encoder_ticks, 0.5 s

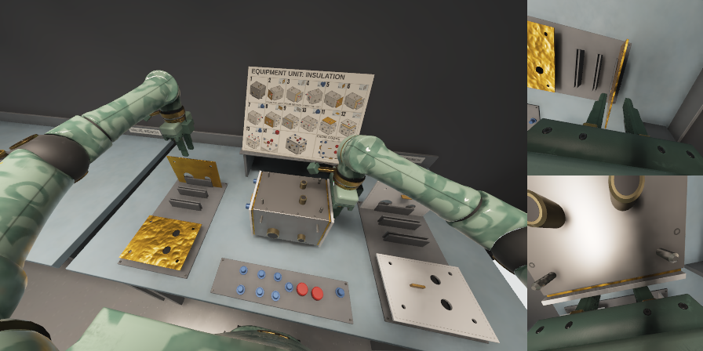R joints 69 31 -70 100 111 -121 -165, 460 -133 129, 0 2 -100, 100 0 0, 46. L joints 81 41 -66 61 115 -120 -33, 581 374 188, 1 0 -100, 100 0 1, 30. Torso joints 392. Base. Camera 128 14 574, 69 12 -71, 18 -98 0
2829,2404,1253,3189,3312,667,169,46,2970,2519,1292,2741,3355,685,1674,30,392,0,0,2048

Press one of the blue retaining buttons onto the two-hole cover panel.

2859,2433,1244,3219,3353,654,220,46,2970,2520,1292,2742,3355,685,1675,30,392,0,0,2048
